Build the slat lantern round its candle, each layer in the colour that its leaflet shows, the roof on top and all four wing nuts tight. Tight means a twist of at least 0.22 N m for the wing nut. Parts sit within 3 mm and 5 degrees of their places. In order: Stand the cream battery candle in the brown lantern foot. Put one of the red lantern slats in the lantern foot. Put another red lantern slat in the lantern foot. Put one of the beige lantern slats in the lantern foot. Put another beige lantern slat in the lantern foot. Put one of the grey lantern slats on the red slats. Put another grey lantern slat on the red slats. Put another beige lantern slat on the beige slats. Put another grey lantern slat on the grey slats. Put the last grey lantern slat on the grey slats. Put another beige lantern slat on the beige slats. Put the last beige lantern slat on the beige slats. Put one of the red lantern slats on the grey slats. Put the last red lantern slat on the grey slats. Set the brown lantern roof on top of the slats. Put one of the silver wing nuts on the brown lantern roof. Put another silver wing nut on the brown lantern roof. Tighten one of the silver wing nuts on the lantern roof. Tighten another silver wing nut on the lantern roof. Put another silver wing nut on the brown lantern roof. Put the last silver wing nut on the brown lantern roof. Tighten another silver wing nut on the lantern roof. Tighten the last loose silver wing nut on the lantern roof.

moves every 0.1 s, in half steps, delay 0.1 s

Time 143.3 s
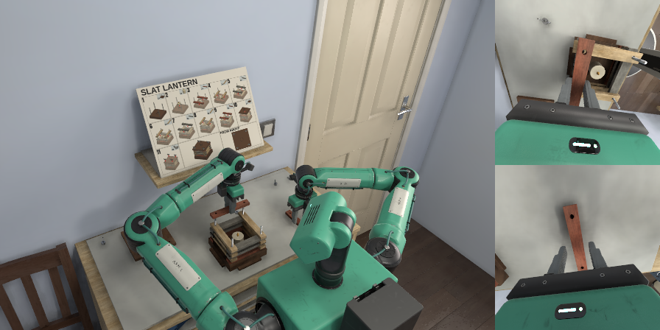C536 R563780546500600500585500553044e656728545 L493748523500600499553500415023e432711455

R497496497
hold
hold
L498502499
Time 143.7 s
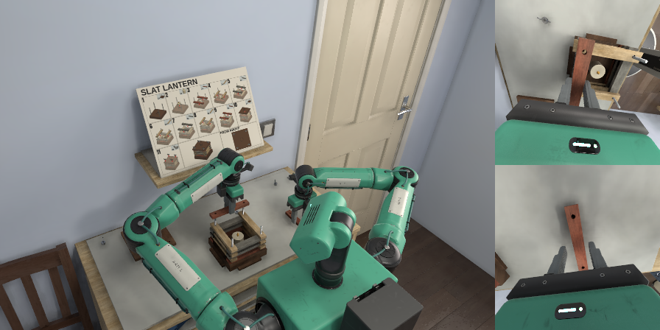C536 R563780546500600500585500553044e655728545 L492748523500600499553500415023e432711455

L498508499500498500500
L498510499
L500510500
L501508498
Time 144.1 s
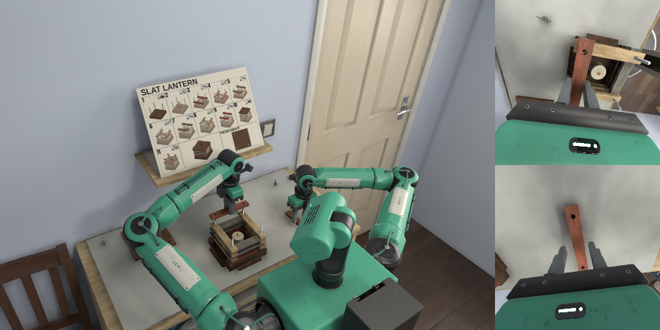C536 R563780546500600500585500553044e655728545 L492749523500600499553500415023e432711455

L500508498
hold
hold
hold
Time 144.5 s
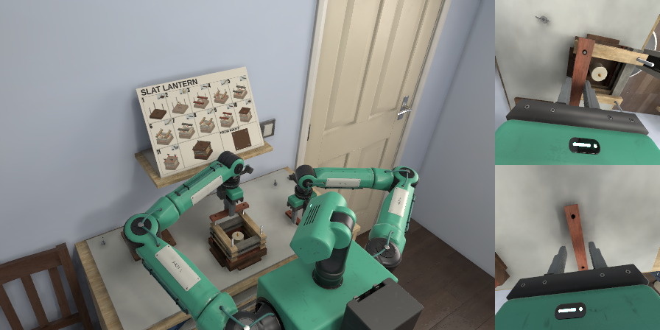C536 R563779546500600500585500553044e655728545 L492751523500600499553499415023e432713455

R501508498 L500508498
R503518497 L500518498
R504522499 L498528499
R502520500500500500460 L498532499
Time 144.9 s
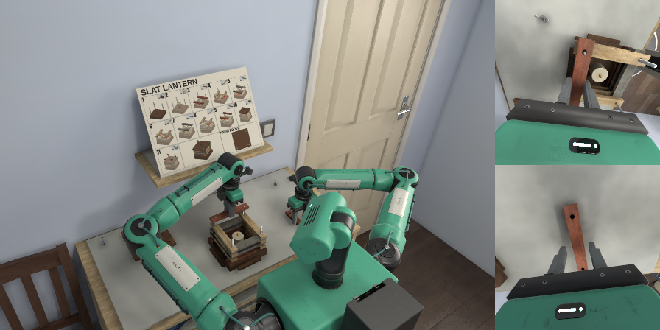C536 R563782546500600500585500553044e656729545 L492753523500600499553499415023e431714455

R500512498500500500460 L498528499
R500502498500500500468 L498520499
hold
L498502499502500500514
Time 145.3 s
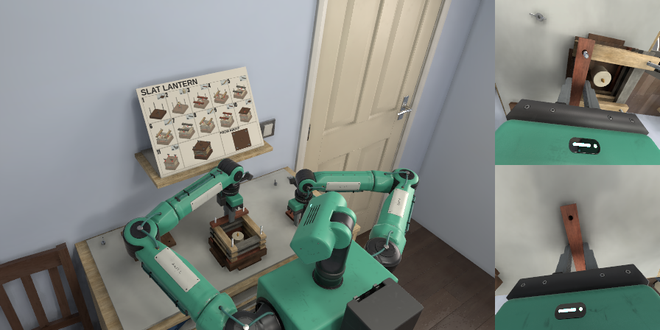C536 R563785546500600500585500553023e656730545 L492759523500600499553499415023e431717455

L498500499502500500510
L499500496500500500500
hold
hold
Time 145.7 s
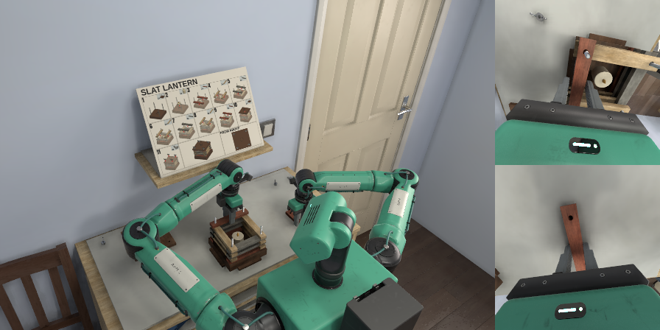C536 R563785546500600500585500553023e656730545 L492760523500600500553500415033e430717455

hold
R497482497502502500500 L498484499
R494464491502506500500 L493472496e501482496
R480446476500518500500 L475470481
R463434457500534500500 L452476464500498500500
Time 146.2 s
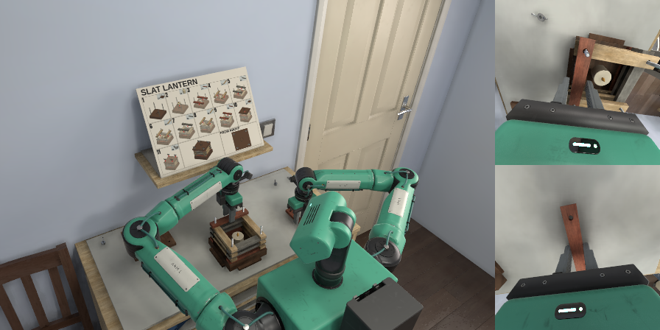C536 R563782546500600500585500552023e656729545 L492758523500600500553500415033e430715454

R443424442500548500500e433454522 L427484452
R434422429500558500500e419442521 L410490443502498500507
R430424424500562500500e412442519 L400494435
R432428424498564500500e410440511 L397494430502500501507
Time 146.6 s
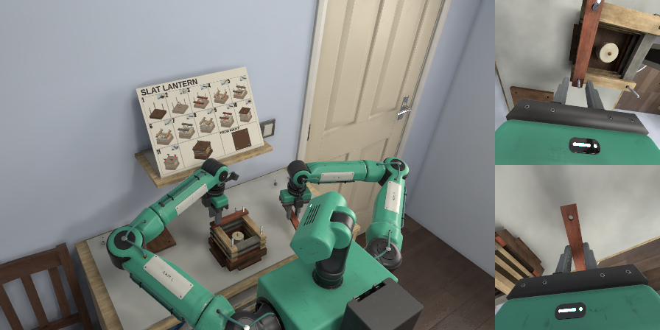C536 R552765534500600501598500519023e643719550 L477753514500600500554500416040e421715441

R430432424498566500500e406434504 L392498435504500501500
R424434424498568500500e401432497 L388502443506500501506
R419446427500566500500e399434489 L392508452508500498500
R415458430500566500500e397438481 L399514463508500498503
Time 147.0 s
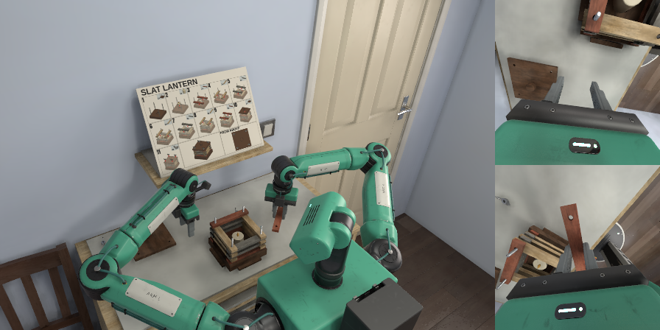C536 R536750518501600500595499470023e622704550 L453753500500600504554503416053e410719419

R410474433500568502500e395446476 L403524480505500497500
R409488437500566502500e395454472 L404534496503500497500
R426500450500552502500e415468473 L413544513501500498500
R450506463500538502500e442480479 L423548529499500496500
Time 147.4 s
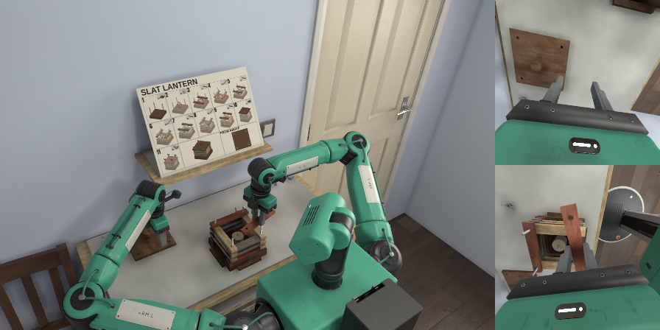C536 R516744503501600500568499427023e598691545 L430759496503600508554506416056e405725404

R477514481499522502500 L435550548496502499500
R495520495499508502500 L445552564493502504500
R502514501 L459548571491502506500
R502504500500500500500 L471544569490502509500e522504585
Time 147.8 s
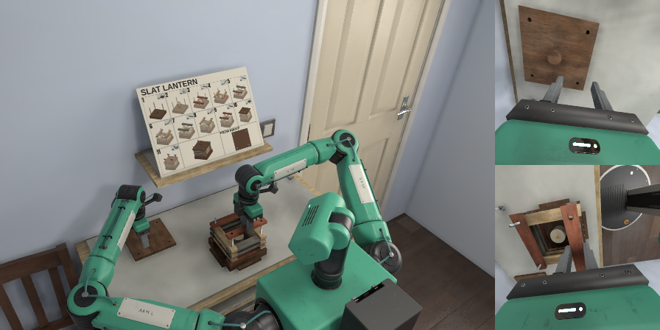C536 R508747498500600500554500416023e590689542 L414770505505600505554502416056e406730411

L485536549494500508500
L496526526
L502514508
L504502501500500502500
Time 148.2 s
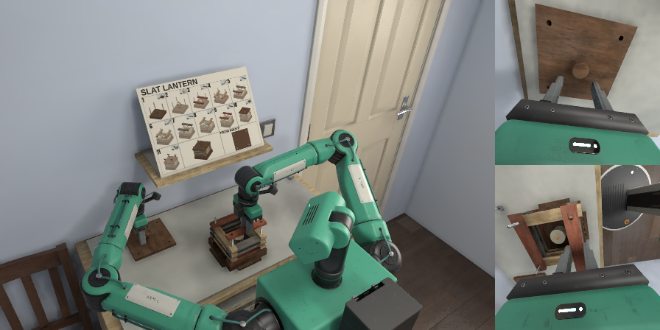C536 R508748498500600500554500416023e589689542 L409779516501600500553499415056e409732423

hold
R504498501
hold
hold
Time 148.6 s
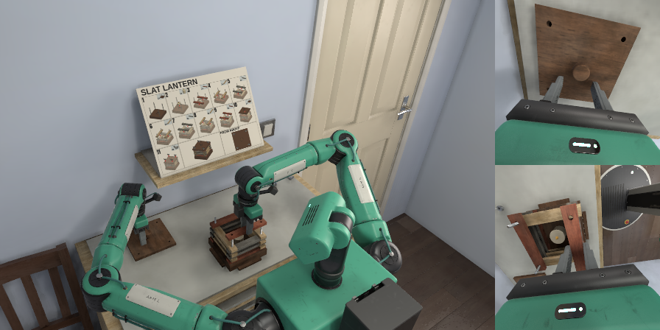C536 R508748498500600500554500416023e589689542 L409780516500600500553500415056e410732423

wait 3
R504498501 L504496501
L507496502
hold
R504500499
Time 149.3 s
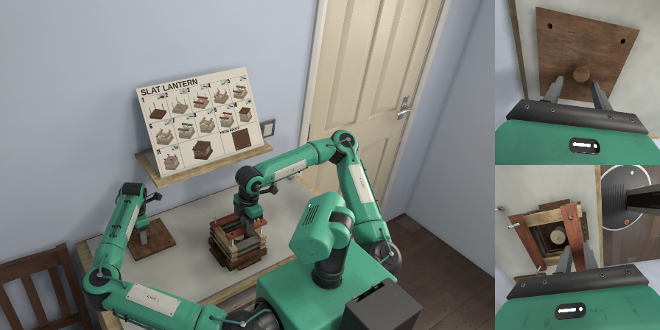C536 R508748498500600500554500416023e590689542 L410780517500600500553500415056e410732423

L501498498
hold
R504502499
R505506497
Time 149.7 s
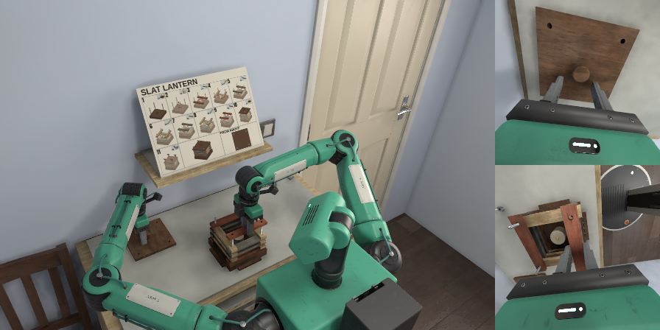C536 R508748498500600500554500416023e590689542 L410780517500600500553500415056e410732423

R505508497
R504508499
R504508499
R504508499
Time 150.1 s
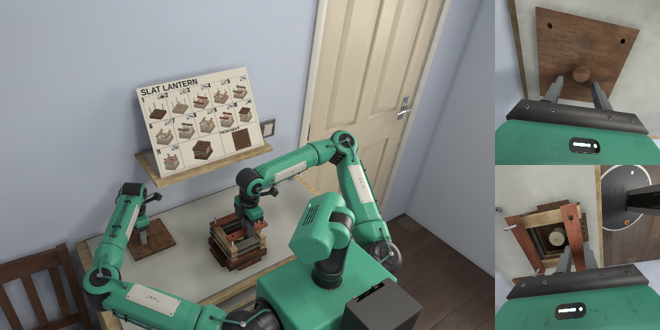C536 R509750498500600500554500416023e590690543 L410780517500600500553500415056e410732423

R504504499
hold
hold
R504508499 L516500506500500500503
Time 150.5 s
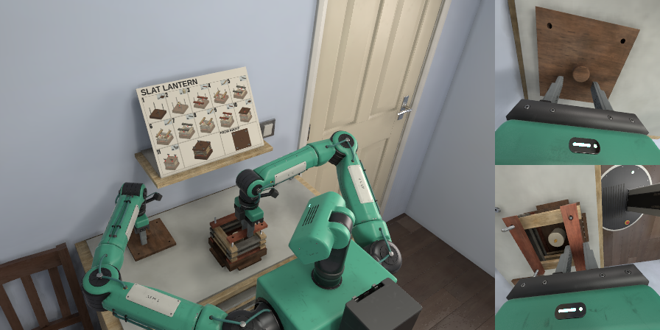C536 R509751498500600500554500416023e590690543 L410780516500600500553500415056e410732423

R504518499 L528504512500500500496
R504526501 L530506515
R502530500 L526504514500500500460
R504526499 L518500508500500500460
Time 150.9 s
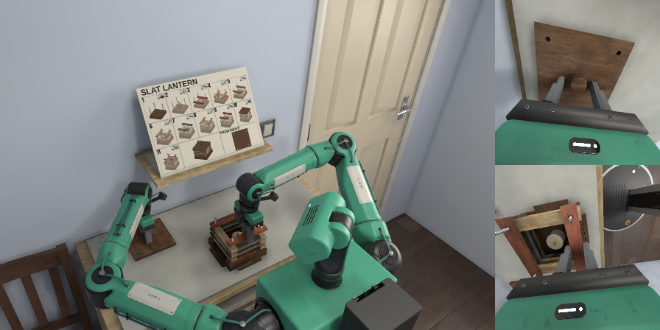C536 R509756498500600500554500416023e589692544 L414781519500600500553500415042e411732426

R503518497 L509498502500500502469
hold
R502500500500500500515 L503498497500500500500
R502500500500500500510 L501498498
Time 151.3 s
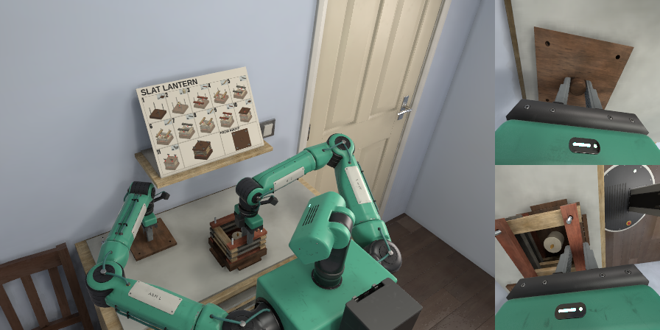C536 R509759498500600500554500416023e588694545 L416781520500600500553500415029e411733427

hold
hold
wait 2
R502484500 L503488495
R503472503 L503480487
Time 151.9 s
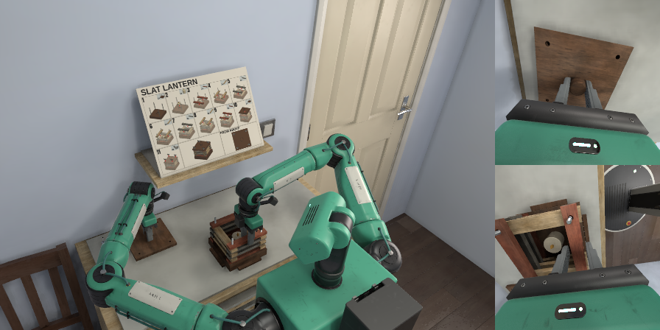C536 R509759498500600500554500416033e588694545 L416781520500600500553500415029e411733427

R507474521500496500500e518492500 L507478461503500497500
R512480540500490500500e529502508 L513478435507500496500e478496433
R519482563500484500500 L524474418507500496500e477496419
R528484582500478500500 L535466415507500494500e482492414
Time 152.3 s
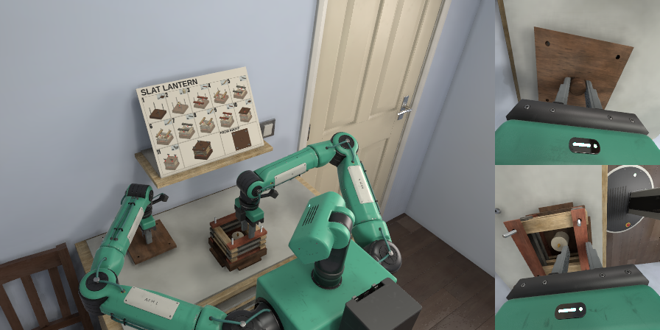C536 R510754503500600500557499418033e592693545 L417778512501600503553501415029e408732418

R539490596500474502500 L548456427505500497500e489492435
R551494601500472502503 L560442442504502499500e494490458
R563492600502472500500 L572430464e501472485
R574496593502470500504 L581428477500500502500
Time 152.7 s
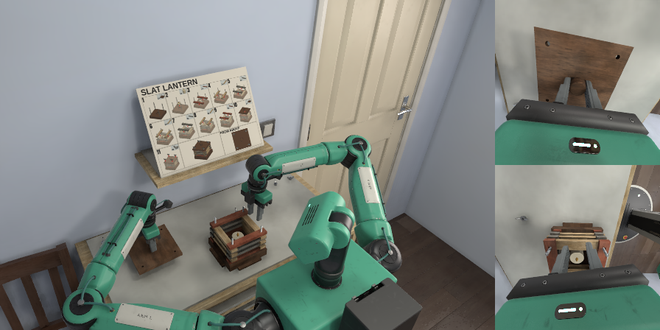C536 R516752520500600500569500428033e607698549 L424770497503600507553504415029e405729402

R577498591502468500500e586534506 L585432494497500503500
R577502591502468500503e583530503 L586434508494500501500
R574508593502470500500e576532498 L594442523492500500500
R567510593500472502503e563532495 L599446534494500501500
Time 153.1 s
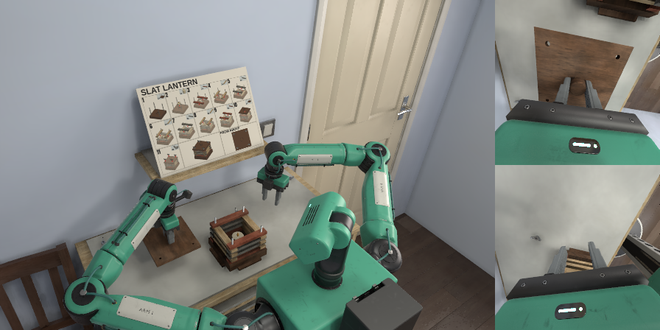C536 R532751541500600500584500446043e626706551 L441756493501600507553505415029e407721408

R556512589500472502500 L596454541494500501500
R545514584502474500500 L592462540
R536516584502476500500 L588470543498500499500e543458576
R535522586501474498500 L587476545e550446570
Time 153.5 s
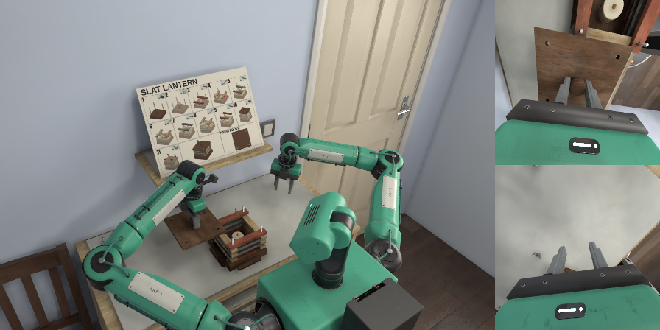C536 R546755564498600500595502468046e638713550 L465744502501600501553501415029e414713427

R535528594501474498500 L587482547500500500500e552460572
R530532602501472498505 L585488546e555476575
R526536607501472498500 L576496542500500500500e549490567
R522540608501472498497 L559504533e542496556
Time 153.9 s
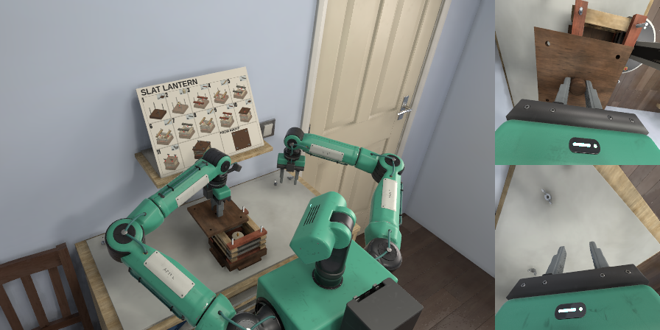C536 R553760582500600500599500485048e640717550 L482741512501600500553500415029e425704443

R522538608502470500500 L535514518500502500500e524504533
R523538604502472501500 L513518503
R521538589502476500500 L503510497
R515536572502480500500 L501502496
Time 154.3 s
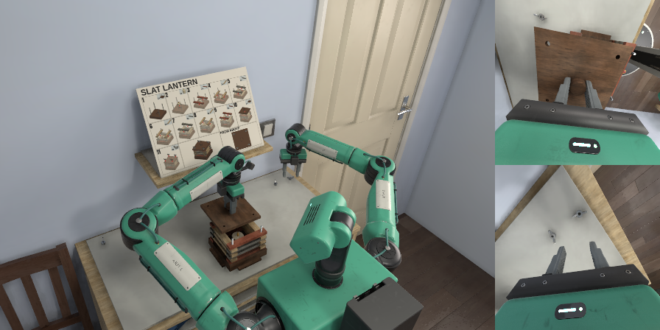C536 R560771610500600499600500510048e634722553 L493744518500600499552499415029e431704450

R511534545502488501500
R505530519502494501500
R501516504
L499496496
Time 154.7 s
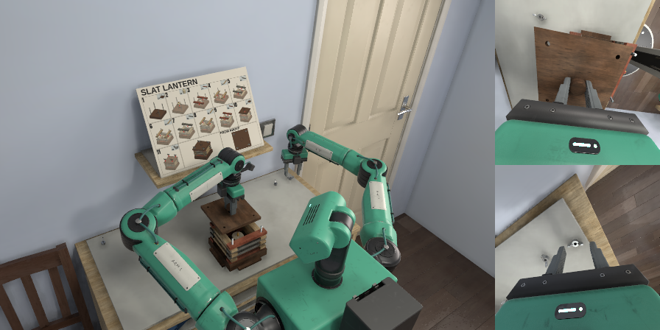C536 R563779621500600499598500520048e629726554 L493744518500600499552499415029e431704450

R497496497
hold
hold
hold
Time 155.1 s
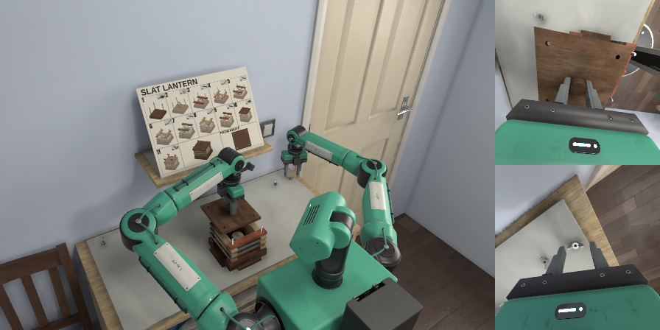C536 R563780621500600500598500520048e629726554 L493744518500600500552499415029e431704450

hold
hold
R497496495 L497498495
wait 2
R499496496
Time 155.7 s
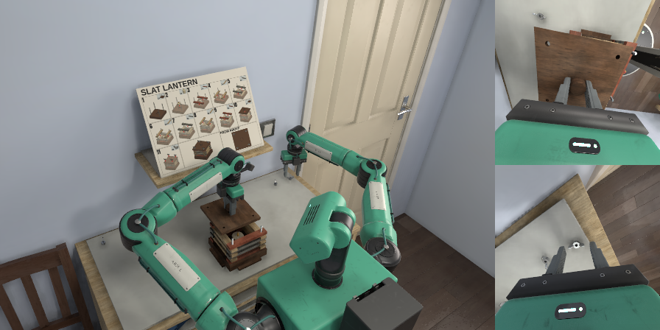C536 R562780621500600500598500520048e629726555 L493744518500600500552499415029e431704450

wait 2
L504498491
L511498485
L521496475500498500500
L530494464
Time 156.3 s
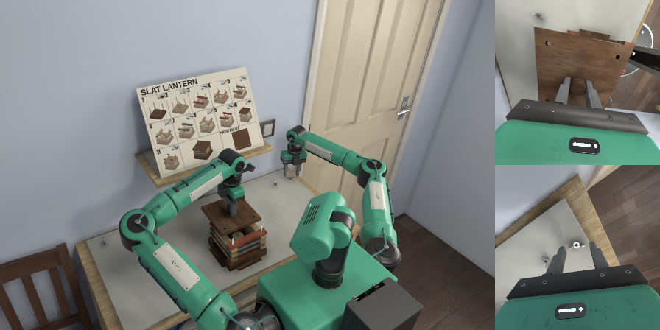C536 R562779621500600500598500520048e629726555 L494744517500600500552500415029e431704450

L529496466
L521498476
L511498485
hold
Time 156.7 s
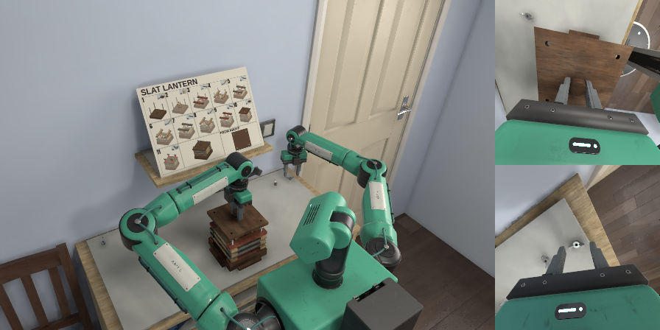C536 R562779621500600500598500520048e629726555 L500744511500600500553500415029e431703450

L499500496
L500504498
L501508498
L501508498
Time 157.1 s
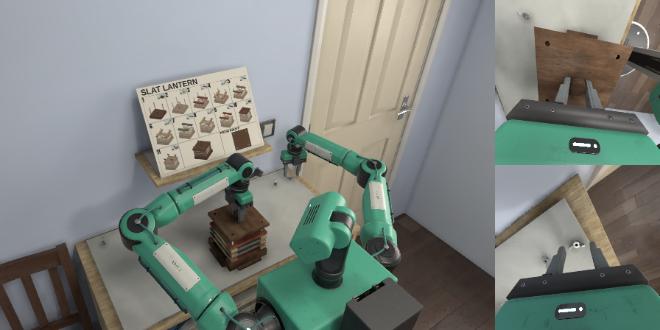C536 R562779621500600500598500520048e628726555 L500745510500600499553499415029e431703450

L499508496
L499508496e500500500
L500506498
hold
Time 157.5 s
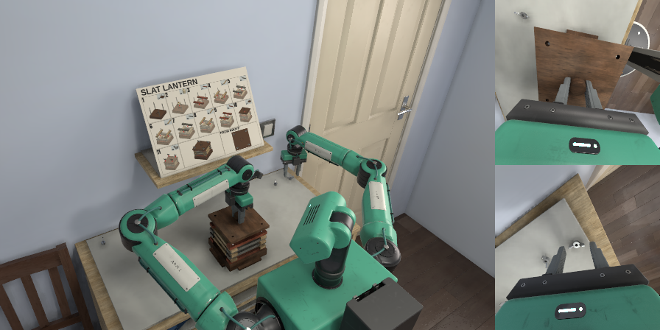C536 R562779621500600500598500520048e628726555 L500747510500600499553499415029e431704450

hold
R498506499 L501508496
R496514499 L501518496
R496516499 L500522498
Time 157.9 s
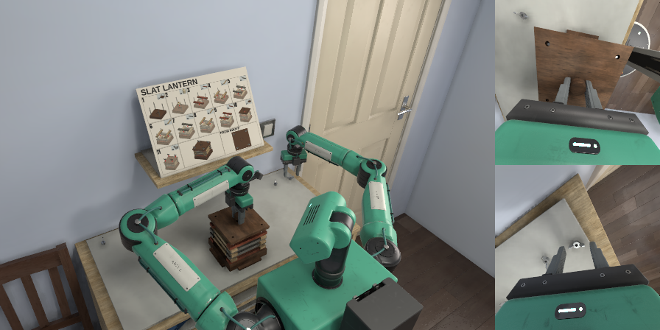C536 R562780621500600500598500520048e628726555 L500748510500600499553499415029e431704450

R498514499 L500520498
R499508496
L500502498
hold
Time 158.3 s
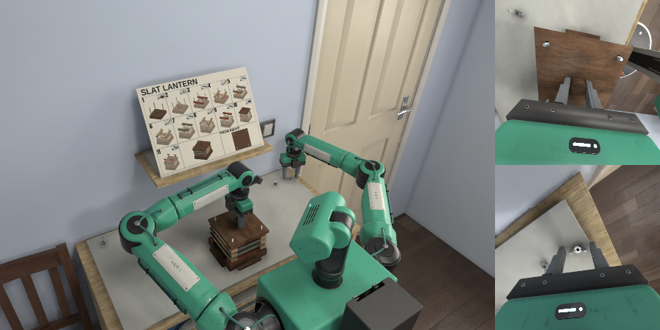C536 R562784621500600500598500520048e628728555 L500753510500600499553499415029e430707450

R500498498
R500498498500500500460 L500498498500500500514
R500498498500500500460 L500498498500500500513
R500496498500500500460
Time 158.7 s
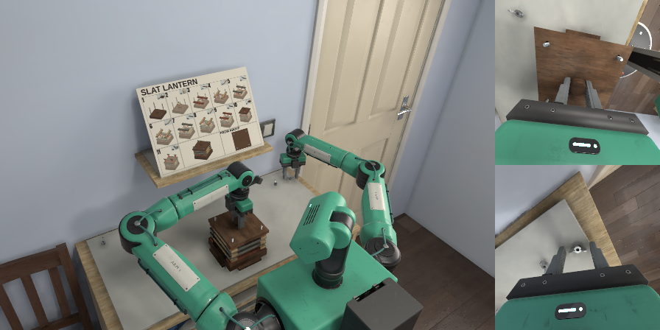C536 R562784621500600500598500520040e628728555 L500753510500600499553499415030e430707451

R499496496
hold
hold
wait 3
L501484496
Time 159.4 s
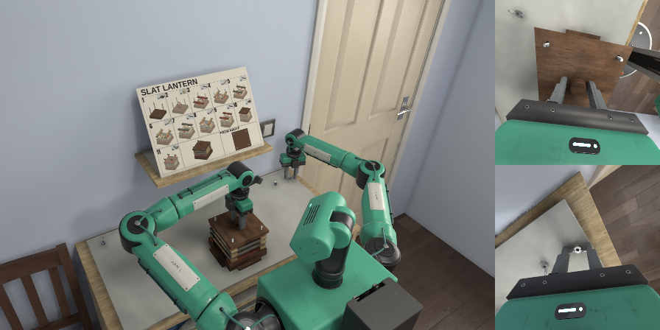C536 R562784621500600500598500520033e628728555 L500753510500600499553499415042e430707451

L501468496
L495466495
L484472492
L455486484500502500500
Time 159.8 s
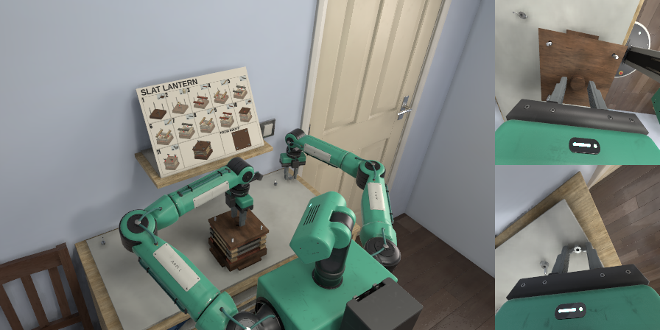C536 R562784621500600500598500520033e628728555 L500748510500600499553499415042e430705450

L428500474500506500500e457512449
L405510463500508500500e446520431
L391512456500508500504e444528421
L384512454500508500500e444534413
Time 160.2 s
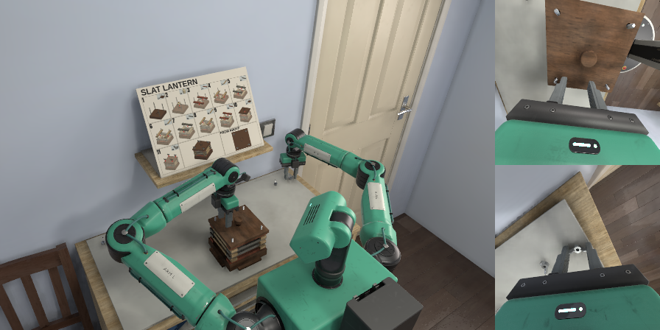C536 R562784621500600500598500520033e628728555 L486747506500600499550499413042e422707439

L383512456502508501500e452532411
L382516460502508501500e459536413
L383518466502508501500e466536420
L387518475502508501500e475530430
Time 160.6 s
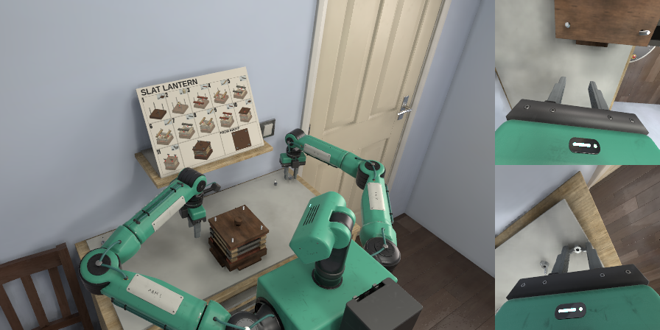C536 R562784621500600500598500520033e628728555 L463750497500600501545500411046e411714419

L393516484502508501504e485520446
L402516493500508500500
L407520498500508500500
L413524506500506502500
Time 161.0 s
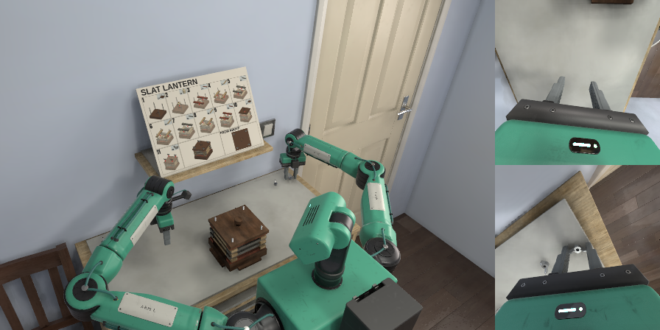C536 R562784621500600500598500520033e628728555 L436755493501600502539501408050e407719406

L411524515500506502500
L409526524498508500500
L407530532498508500503
L403534542499508502500e506508544
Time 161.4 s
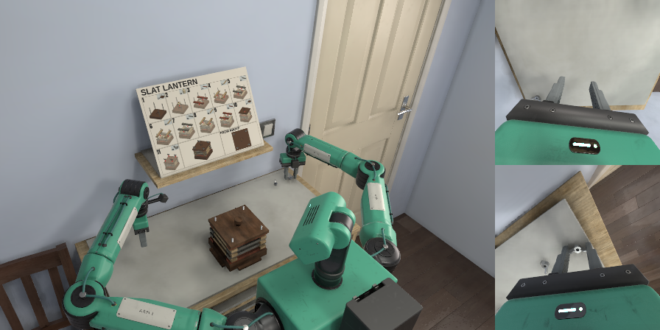C536 R561783621500600500598500520033e628728555 L415761496501600501533501406050e406724405

L398536545499508502495e510506557
L394536548499508502500e514510569
L394538546500506502500e518516574
L406536539500506502500e521516571
